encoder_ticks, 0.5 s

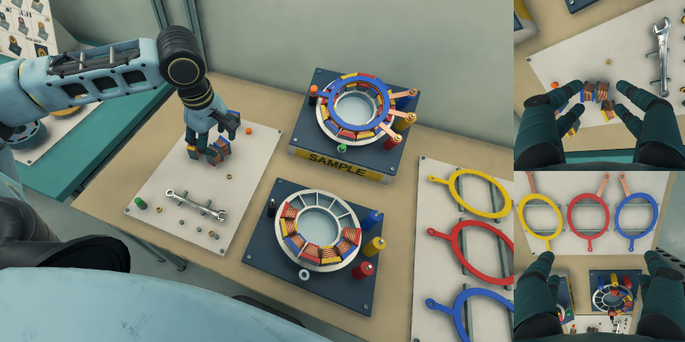R joints 133 74 -119 112 -75 98 36, 413 -340 1131, 0 0 -100, -100 0 0, 112, tips 19 -66 131, 19 66 131, -19 66 131, -19 -66 131. L joints 75 71 -76 123 82 -85 32, 427 252 1018, 14 -6 -99, -93 34 -15, 41, tips 18 29 131, 19 -29 131, -19 -29 131, -19 29 131. Torso joints 758. Base. Camera 119 26 1446, 51 21 -83, 38 -93 0
3565,2892,692,3320,1195,3161,2457,112,19,-66,131,19,66,131,-19,66,131,-19,-66,131,2906,2854,1184,3451,2979,1077,2410,41,18,29,131,19,-29,131,-19,-29,131,-19,29,131,758,0,0,2048

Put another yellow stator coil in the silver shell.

3564,2891,692,3319,1195,3161,2457,112,19,-66,131,19,66,131,-19,66,131,-19,-66,131,2873,2953,1196,3346,2976,1106,2441,42,18,29,131,19,-29,131,-19,-29,131,-19,29,131,758,0,0,2048
